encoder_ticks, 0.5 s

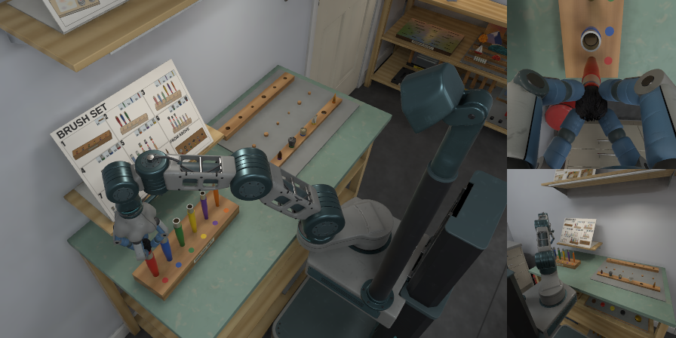R joints -51 7 38 52 -14 90 -79, 490 474 215, 0 0 -100, -74 67 0, 28, tips 0 -24 156, 24 0 156, 0 24 156, -23 0 156. Torso joints 593. Base. Camera -86 751 1184, 39 -52 -76, -80 -60 0
1464,2129,2480,2638,1886,3072,1148,28,0,-24,156,24,0,156,0,24,156,-23,0,156,593,0,0,2048

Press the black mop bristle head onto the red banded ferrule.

1409,2219,2503,2615,1778,3073,1221,13,0,-5,147,-7,0,137,0,-9,135,8,0,137,593,0,0,2048
